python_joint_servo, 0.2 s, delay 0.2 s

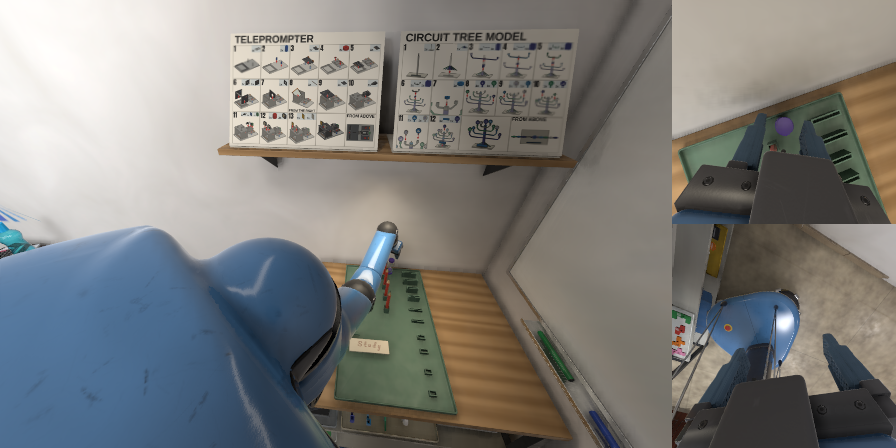R joints 0 -33 141 0 -109 0, 227 -215 848, 0 0 -100, 0 -100 0, 94. L joints 35 45 53 5 -69 -11, 675 608 914, 45 21 -87, 41 -91 -1, 44. Torso joints 667. Base. Head 60 35. Camera 74 76 1610, 41 71 -57, 87 -50 0
right.servo_j([-0.006, -0.573, 2.466, -0.001, -1.894, 0.006])
right.gripper.move(0.094)
left.servo_j([0.610, 0.790, 0.917, 0.090, -1.196, -0.196])
left.gripper.move(0.044)
torso.move(0.667)
base.move(0.000, 0.000, 0.000)
head.move(1.049, 0.611)

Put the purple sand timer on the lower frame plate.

left.servo_j([0.612, 0.799, 0.860, 0.114, -1.147, -0.230])
